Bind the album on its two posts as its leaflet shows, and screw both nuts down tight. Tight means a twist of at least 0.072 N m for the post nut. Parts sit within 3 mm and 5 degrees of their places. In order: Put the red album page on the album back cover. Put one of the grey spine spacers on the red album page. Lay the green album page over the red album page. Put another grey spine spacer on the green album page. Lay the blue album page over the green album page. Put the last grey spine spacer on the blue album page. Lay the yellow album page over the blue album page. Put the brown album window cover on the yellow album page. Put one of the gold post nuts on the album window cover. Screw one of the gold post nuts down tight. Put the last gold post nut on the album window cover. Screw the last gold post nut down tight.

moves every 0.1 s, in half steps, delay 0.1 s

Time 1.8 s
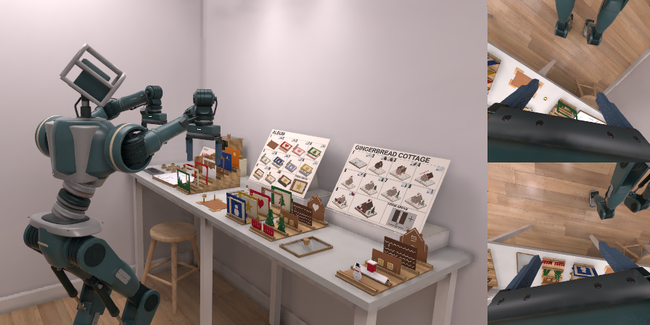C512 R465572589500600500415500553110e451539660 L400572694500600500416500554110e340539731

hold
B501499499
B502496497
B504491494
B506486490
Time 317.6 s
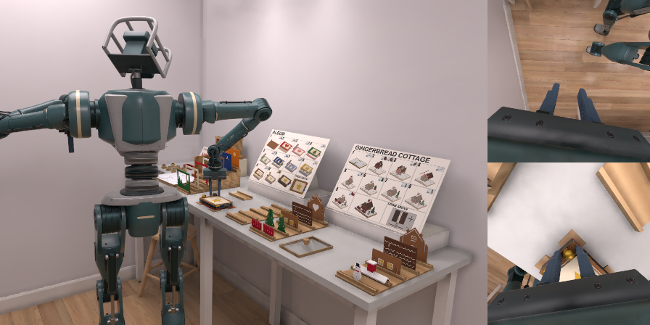C512 R467638720500600500596500529029e519532700 L310583687501600499540499409036e263550633

R500500500500382502500
R500500502500382502500
R500500500500380500500
R500500500500380500500
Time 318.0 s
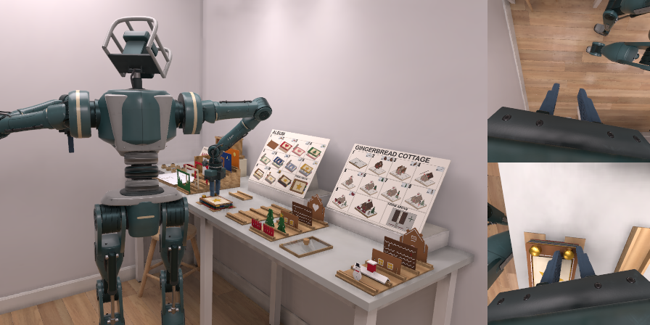C512 R467638720499600500538500593029e519532701 L310583687501600499540499409036e263550633

R500500500500400500500
R500500500500446500500
hold
hold
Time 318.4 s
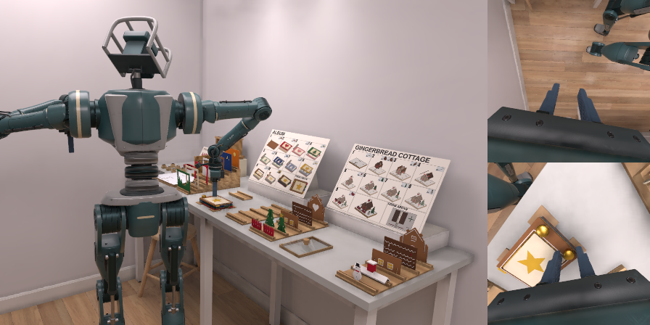C512 R467638719499600500491500600029e519532701 L310583687501600499540499409036e263550633

hold
hold
R500500500500500500497
hold
R500500500500500500497
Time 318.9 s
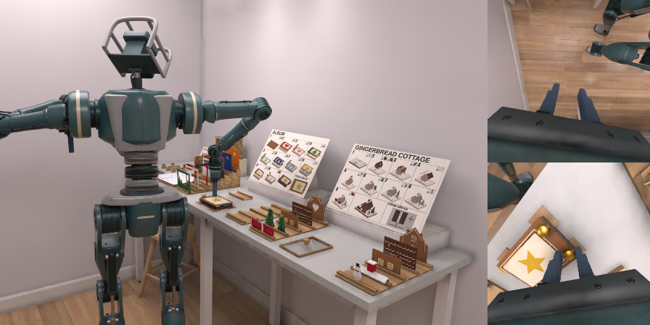C512 R467638719499600500492500600026e519532701 L310583687501600499540499409036e263550633

hold
R500500500500500500497
hold
R500500500500500500497
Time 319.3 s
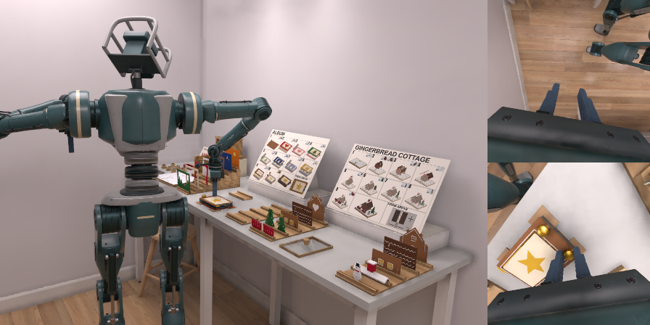C512 R467638719499600500492500600020e519532701 L310583687501600499540499409036e263550633

hold
R500500500500500500497
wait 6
R500500500500514500500
R500500500500544500500
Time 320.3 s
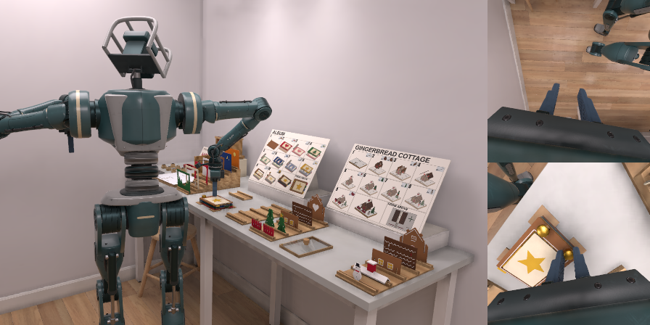C512 R467638719499600500496500600018e519532701 L310583687501600499540499409036e263550633

R500500500500568500500
R500500500500578500500
R500500500500578500500
R500500500500578500500
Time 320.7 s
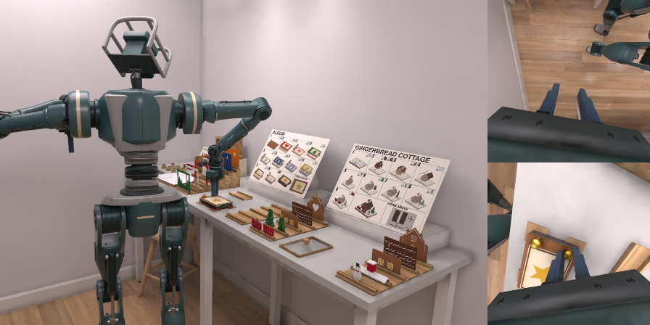C512 R467638720499600500548500587018e519532701 L310583687501600499540499409036e263550633

R500500500500580500500
R500500500500580500500
R500500500500580500500
R500500500500578500500
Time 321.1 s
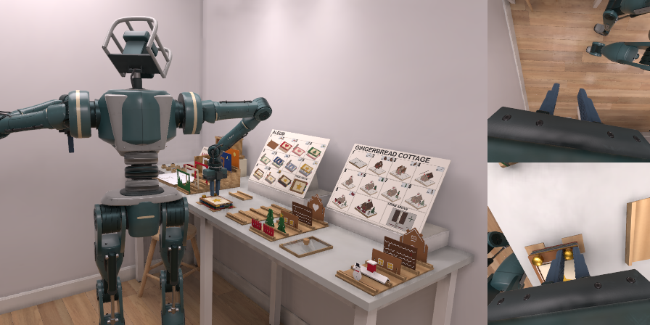C512 R467638720499600500589500545018e519532700 L310583687501600499540499409036e263550633

R500500500500578500500
R500500500500578500500
R500500500500578500500
R500500500500580500500
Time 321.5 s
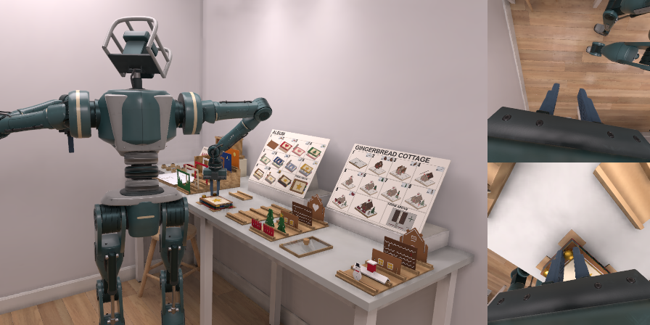C512 R467638720500600501599500487018e519532700 L310583687501600499540499409036e263550633

R500500500500580500500
R500500500500476500500
hold
hold
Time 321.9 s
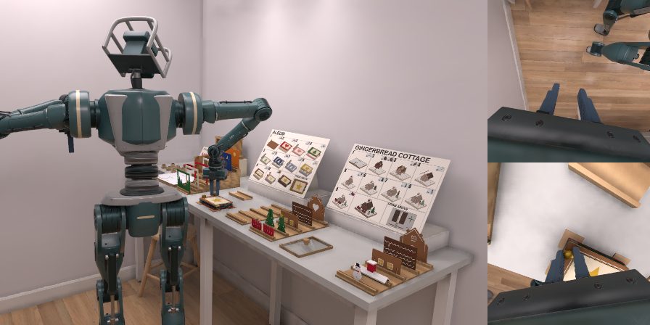C512 R467639720500600501598500483018e519532700 L310583687501600499540499409036e263550633

hold
hold
R500500500500500500511
hold
hold
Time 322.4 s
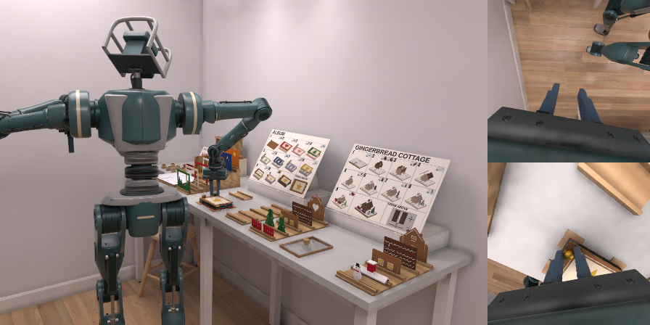C512 R467639720500600501598500483029e519532700 L310583687501600499540499409036e263550633

hold
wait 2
R500500500500482500500
R500500500500440500500
R500500500500404500500
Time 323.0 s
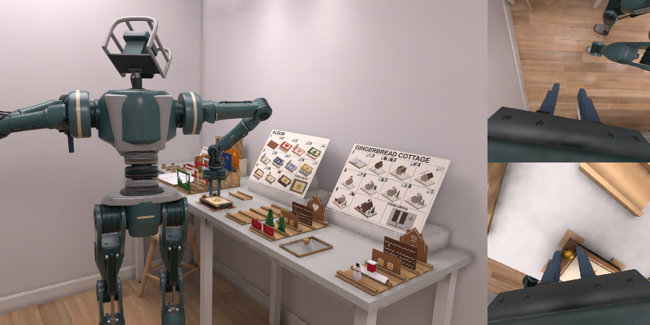C512 R467639720500600501600500494029e519532700 L310583687501600499540499409036e263550633

R500500500500392500500
R500500500500390500500
R500500500500406500500
R502500500500448500500
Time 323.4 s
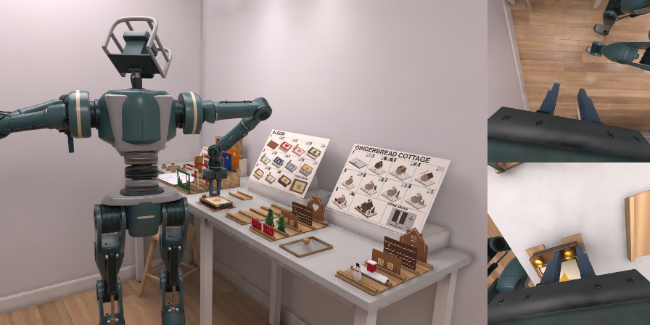C512 R467639720499600500574500567029e519532701 L310583687501600499540499409036e263550633

hold
R500500500500498500500
hold
hold
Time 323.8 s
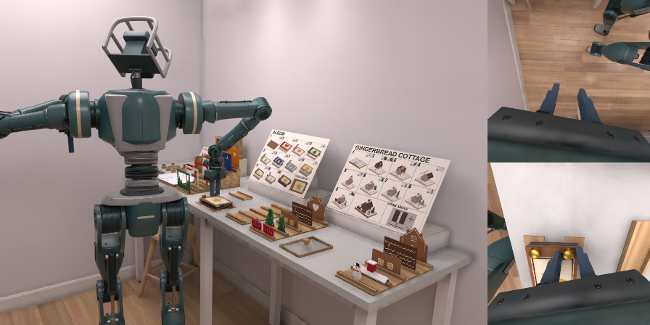C512 R467639720499600500564500577029e519532701 L310583687501600499540499409036e263550633

R500500500500500500497
hold
R500500500500500500497
hold
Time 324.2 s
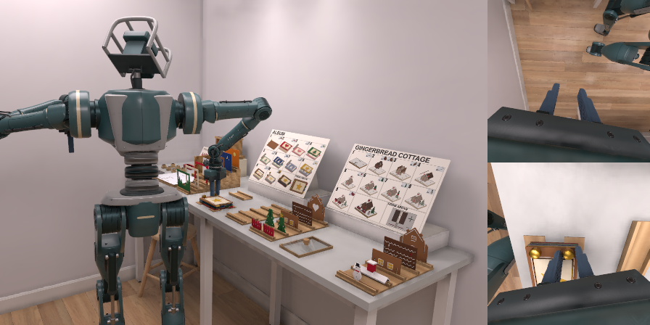C512 R467639720499600500564500577023e519532701 L310583687501600499540499409036e263550633

R500500500500502500497
hold
R500500500500500500497
hold
R500500500500500500497
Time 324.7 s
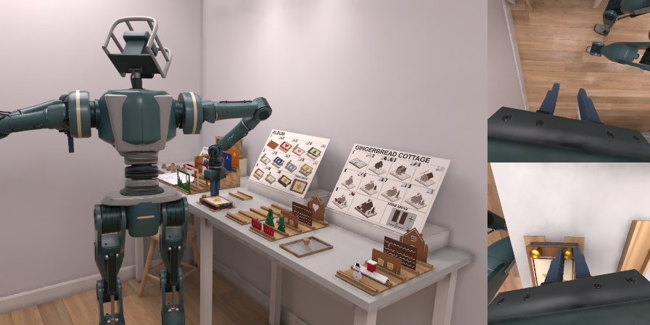C512 R467639720499600500564500577019e519532701 L310583687501600499540499409036e263550633

hold
R500500500500500500497
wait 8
R500500500500502500500
R500500500500512500500
R500500500500520500500
R500500500500522500500
R500500500500522500500
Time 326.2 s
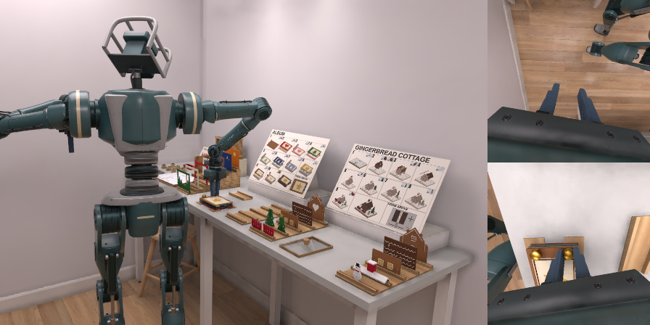C512 R467639720499600500572500570019e519532701 L310583687501600499540499409036e263550633

R500500500500520500497
R500500500500520500500
R500500500500522500497
R500500500500522500500
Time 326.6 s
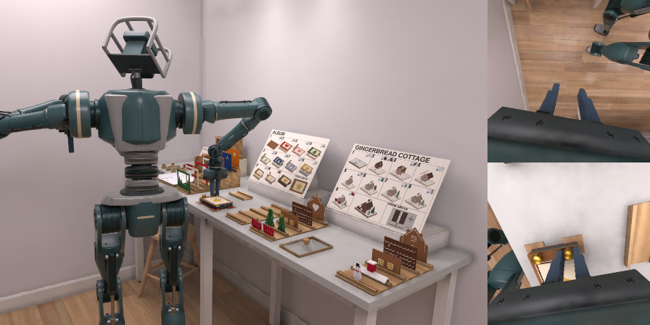C512 R467638720499600500581500559018e519532701 L310583687501600499540499409036e263550633

R500500500500518500500
R500500500500514500497
R500500500500510500500
R500500500500498500500
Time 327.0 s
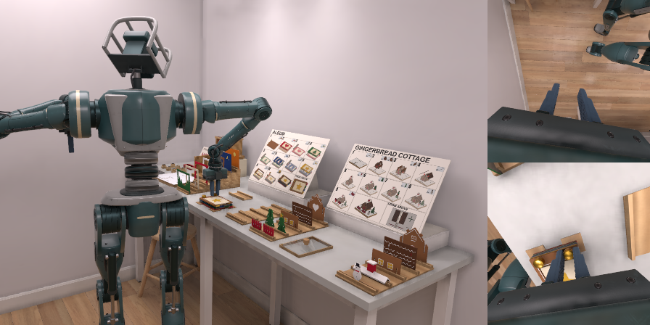C512 R467639720499600500588500547018e519532701 L310583687501600499540499409036e263550633

hold
hold
hold
hold
R500500500500500500511
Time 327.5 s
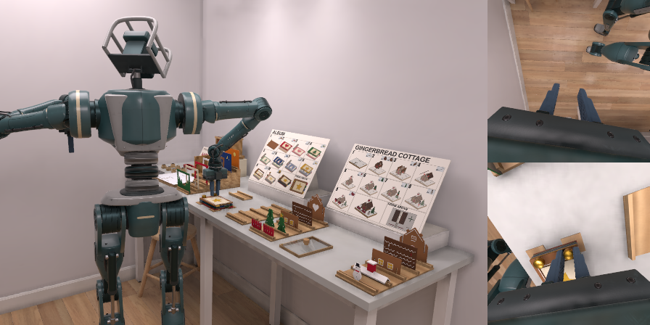C512 R467639720499600500588500548018e519532701 L310583687501600499540499409036e263550633

hold
hold
hold
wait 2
R500494500
